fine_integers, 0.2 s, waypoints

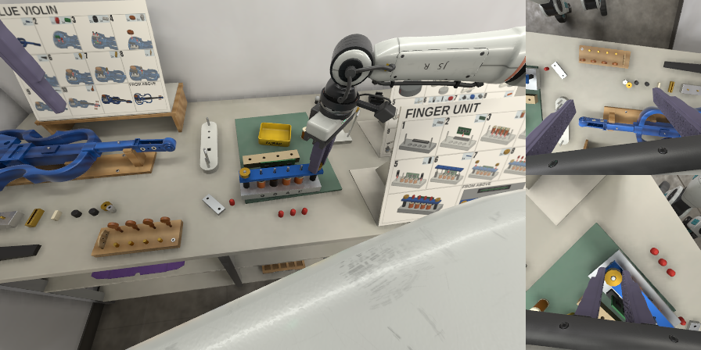R 404 -289 102, 0 0 -100, -45 90 0, 27. L 483 219 346, 0 0 -100, 0 100 0, 128. Base. Head -22 53. Camera 139 -28 510, 56 -22 -80, -37 -93 0
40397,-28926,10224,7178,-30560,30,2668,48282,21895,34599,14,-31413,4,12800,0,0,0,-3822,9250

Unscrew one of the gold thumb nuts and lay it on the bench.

40307,-28889,10424,7122,-30572,25,4168,48268,21896,34610,15,-31415,6,12800,-8,-4,-2,-3821,9250
